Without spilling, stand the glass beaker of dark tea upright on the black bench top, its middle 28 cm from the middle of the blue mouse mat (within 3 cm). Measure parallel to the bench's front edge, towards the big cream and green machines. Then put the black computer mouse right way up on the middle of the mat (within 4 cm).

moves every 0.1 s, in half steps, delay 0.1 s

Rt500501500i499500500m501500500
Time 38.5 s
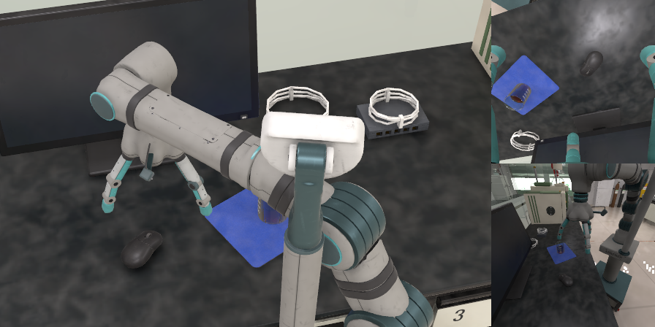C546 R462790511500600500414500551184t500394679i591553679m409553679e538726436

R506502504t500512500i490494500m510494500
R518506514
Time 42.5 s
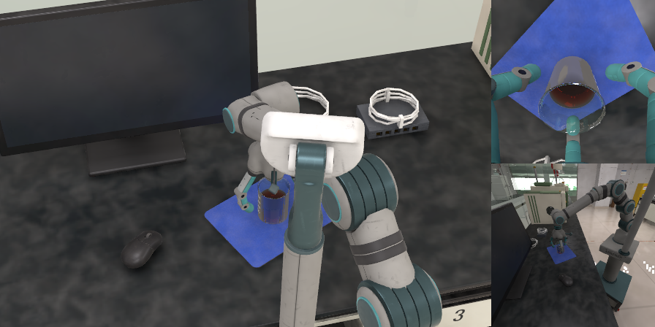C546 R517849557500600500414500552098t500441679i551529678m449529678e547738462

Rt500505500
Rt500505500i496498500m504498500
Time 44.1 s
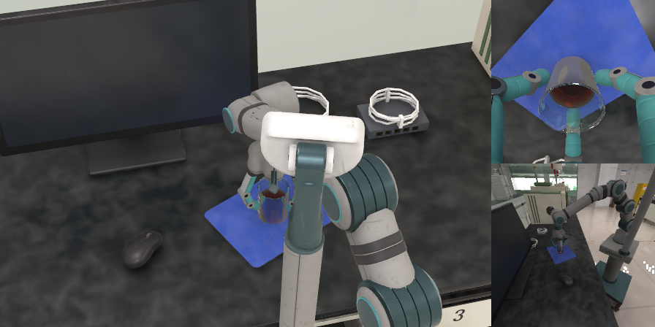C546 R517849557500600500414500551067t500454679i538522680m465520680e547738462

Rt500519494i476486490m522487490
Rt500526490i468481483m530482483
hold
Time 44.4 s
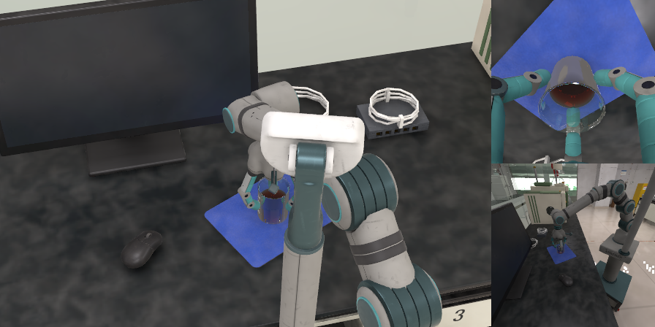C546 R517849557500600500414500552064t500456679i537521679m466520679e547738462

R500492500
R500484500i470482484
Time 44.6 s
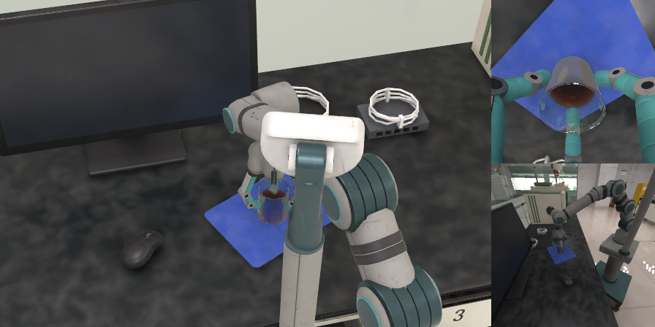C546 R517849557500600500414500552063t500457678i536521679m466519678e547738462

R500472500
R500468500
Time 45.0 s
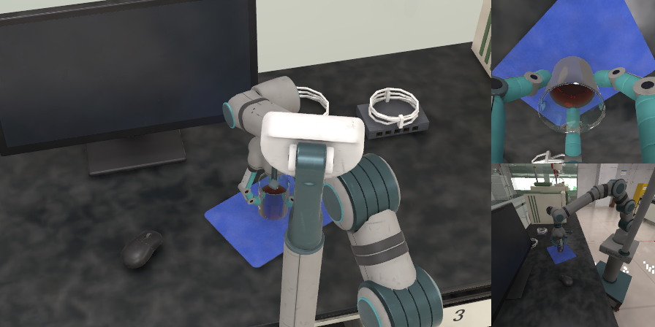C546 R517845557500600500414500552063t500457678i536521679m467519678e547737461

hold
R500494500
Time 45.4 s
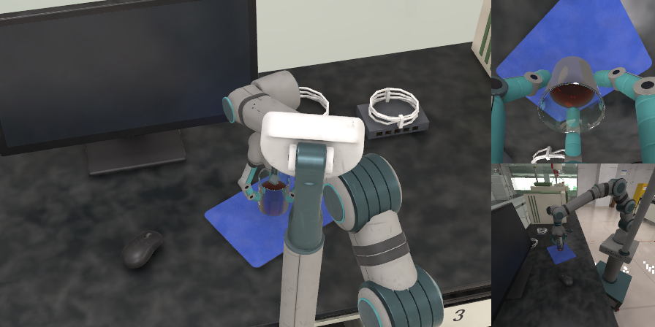C546 R517842557500600500414500552063t500457678i536521679m467519678e548736460

R510498504
R526498507
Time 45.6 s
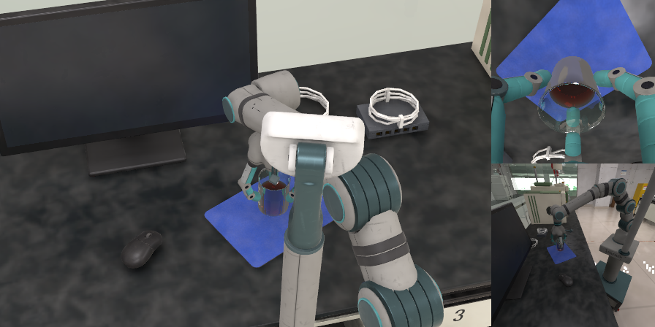C546 R517842557500600500414500552063t500457678i536521679m467519678e548736460

R544498511
R558498516
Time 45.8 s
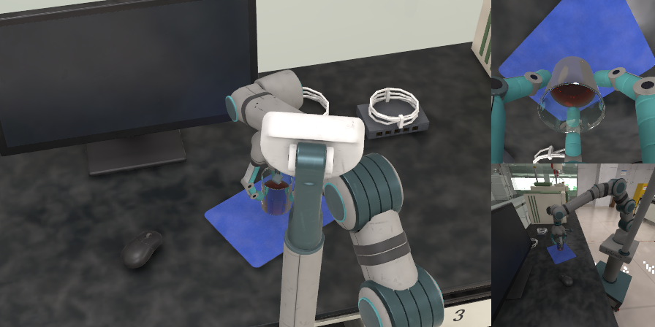C546 R520842558500600500414500552063t500457678i536521679m467519678e549736461

R576498518m529484484
R589498520
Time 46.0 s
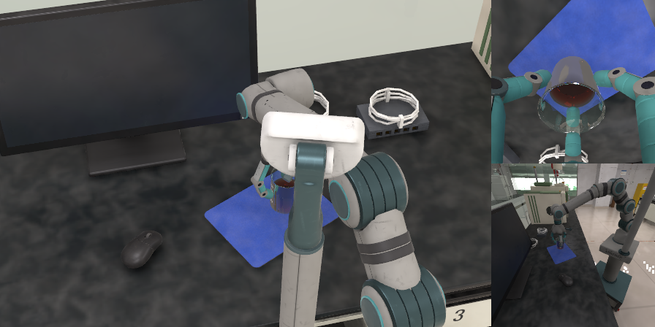C546 R526842559500600500414500551063t500457678i536521679m467519678e551735461

R597498525
R599498527
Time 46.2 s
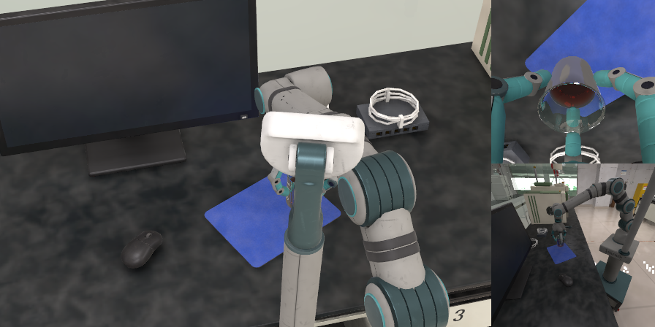C546 R536842562499600500414499551063t500457678i536521679m467519678e554735462

R599498525
R599498525
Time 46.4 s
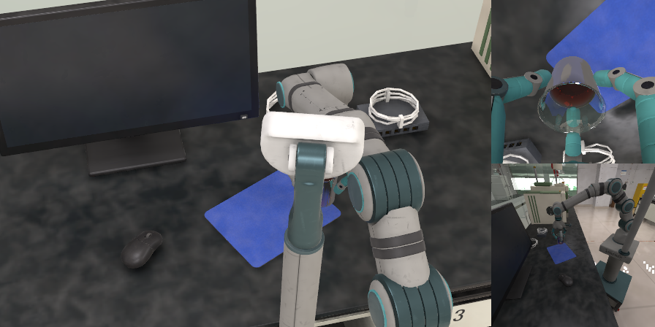C546 R547842565499600500414499551063t500457678i536521679m467519678e558736464

R599498525
R599498525
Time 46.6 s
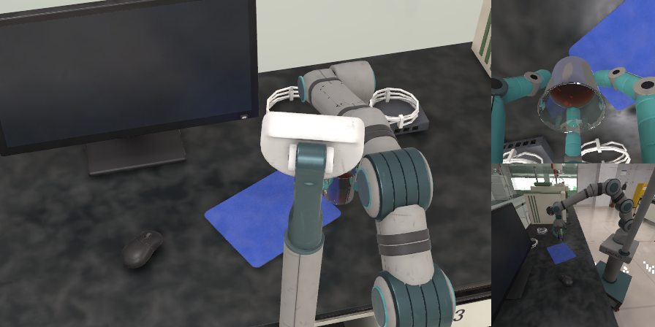C546 R558842567499600500414499551063t500457678i536521679m467519678e562736466

R591498522
R582500520
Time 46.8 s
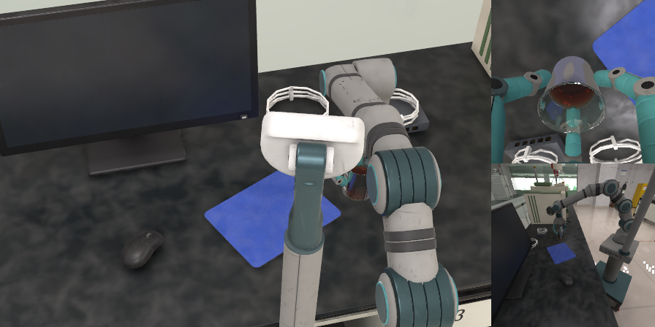C546 R572842571499600500414499551063t500457678i536521679m467519678e568738469

R564510516
R546520511
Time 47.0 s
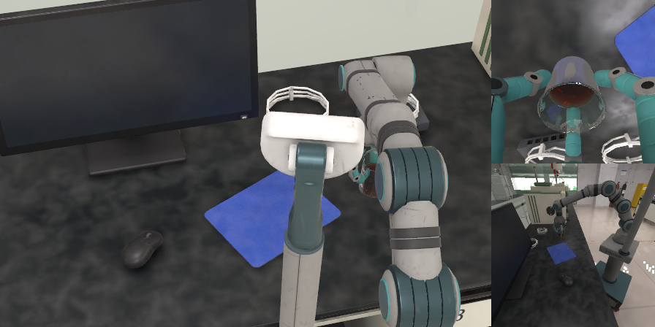C546 R578842572499600500414499551063t500457678i536521679m467519678e569739471

R526526507
R512528502
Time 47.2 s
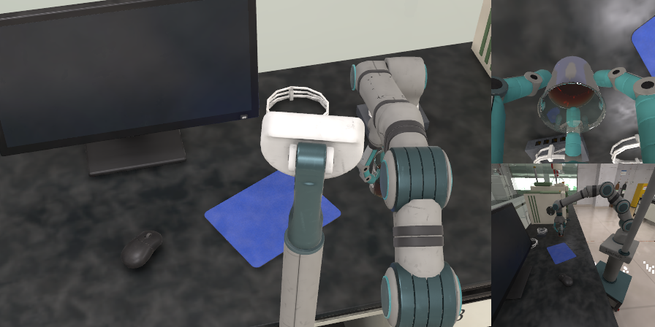C546 R585845574499600500414500551063t500457678i536521679m467519678e571742473

R506524500
R502516500
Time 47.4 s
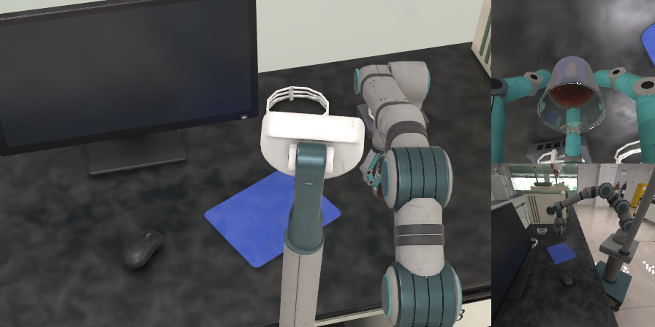C546 R586849574500600500414500551063t500457678i536521679m467519678e572742474

R500508500
hold
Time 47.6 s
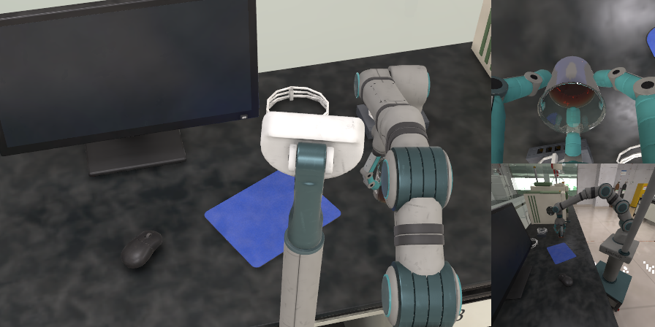C546 R586850574500600500414500551063t500457678i536521679m467519678e572743474

hold
R500502500t500512496i484490494m515492494
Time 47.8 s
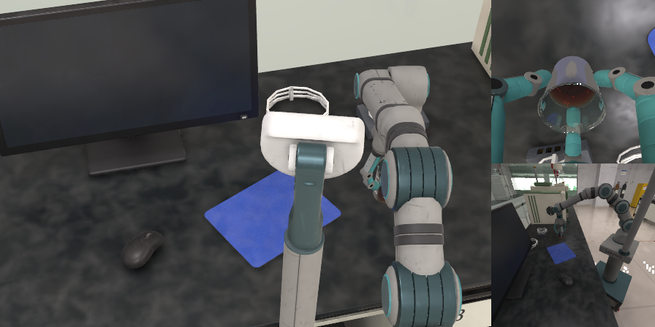C546 R586850574500600500414500552062t500457678i536521679m467520678e571743474

Rt500500501i499500500m501500500
Rt500498500i502501500m498501500
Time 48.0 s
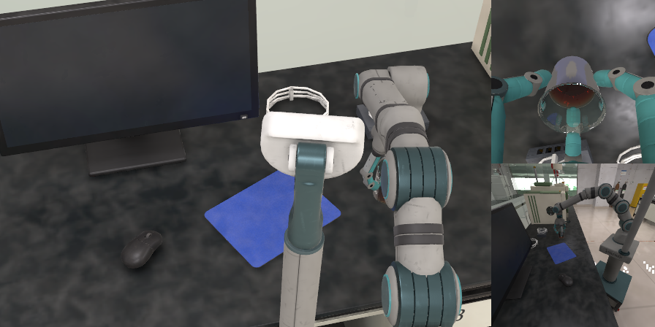C546 R586850574500600500414500552063t500456678i536521679m467520678e571743474

Rt500496500i503502500m497502500
Rt500490500i509505500m488507500
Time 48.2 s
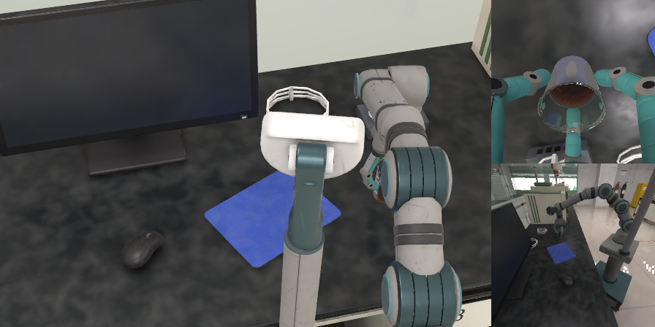C546 R586850574500600500414500552066t500455679i538522679m465520679e571743474

Rt500476499i521512499m476514499
Rt500483500i517510500m481511500
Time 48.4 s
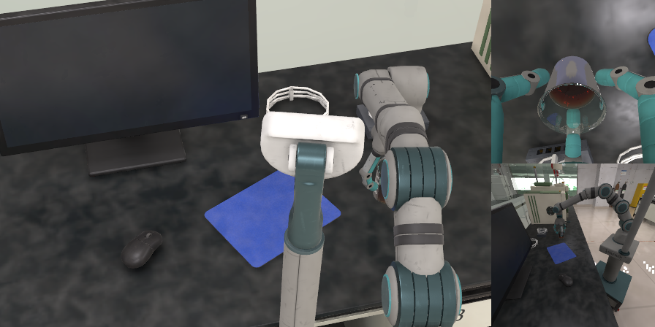C546 R586850574500600500414500552072t500452679i540523679m463522679e571743474

Rt500491500i511506500m489506500
Ri502501500
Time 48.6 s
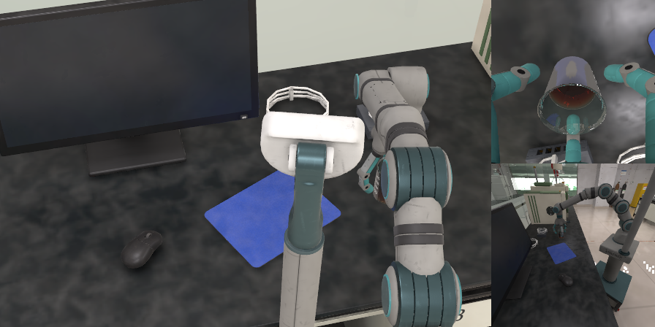C546 R586850574500600500414500552106t500436678i553531679m447531679e571743474

hold
hold
hold
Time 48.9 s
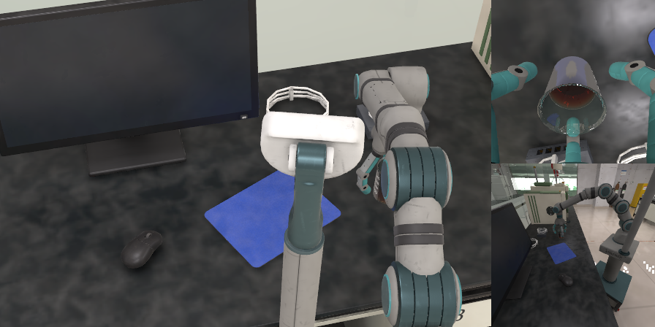C546 R586850574500600500414500552109t500436679i556532679m444532679e571743474

R500484500t500492500i507504500m493504500
R500466500
R500440500i506503500m494503500
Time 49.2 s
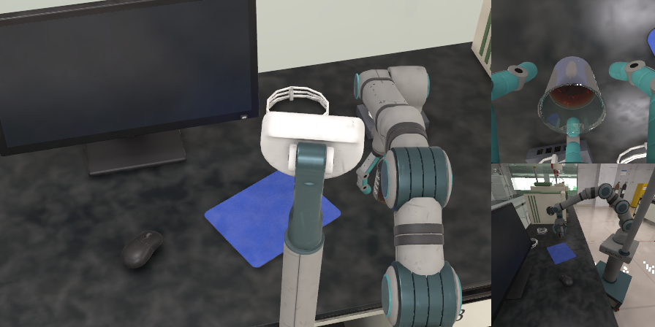C546 R586849574500600500414500552111t500434679i556533679m444533679e571742474

R498422498t500498500
R492412498
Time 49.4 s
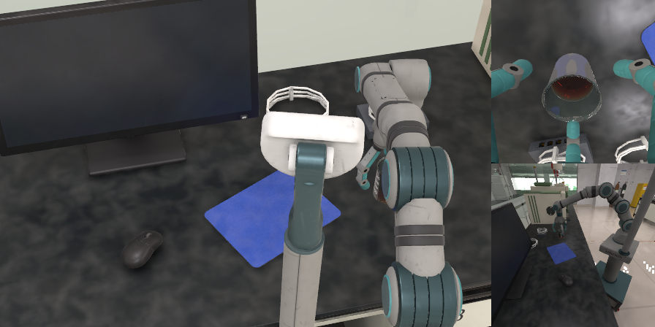C546 R586843574500600500414500552123t500428679i562536679m438536679e572741472

R482420494
R462438487
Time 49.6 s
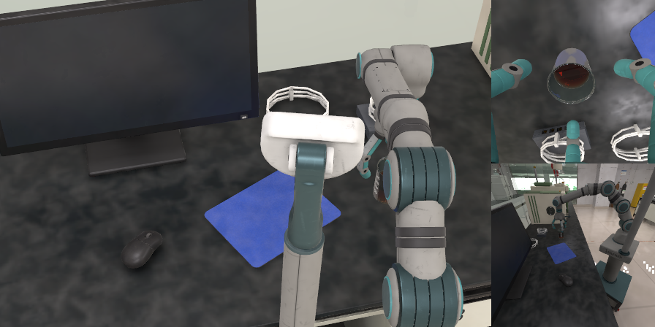C546 R585834574500600500414500552124t500428679i562536679m438536679e571738470

R439464478500502500500
R417490470498506500500
